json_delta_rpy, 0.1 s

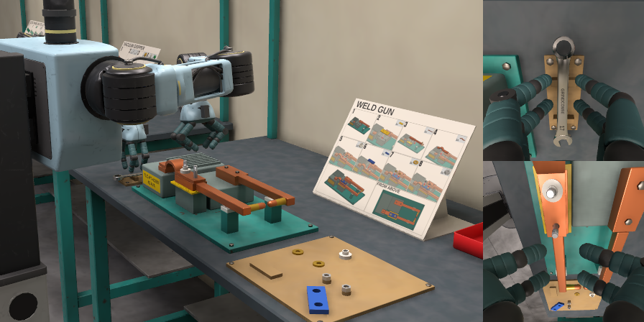R 442 68 157, -2 -17 -99, 99 -14 1, 32, tips 19 -24 109, 19 24 109, -19 24 109, -19 -24 109. L 448 427 40, 0 0 -100, 11 99 0, 27, tips 19 22 131, 19 -22 131, -19 -22 131, -19 22 131. Base. Camera -527 -1288 611, 61 75 -27, 78 -63 1

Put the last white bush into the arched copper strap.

{"right": {"position": {"x": 4.2, "y": -26.0, "z": 0.0}, "rotation": {"roll": 0.0, "pitch": 0.0, "yaw": -1.8}, "grip": 0.28}, "left": {"position": {"x": 0.1, "y": -0.4, "z": 0.1}, "grip": 0.25}}
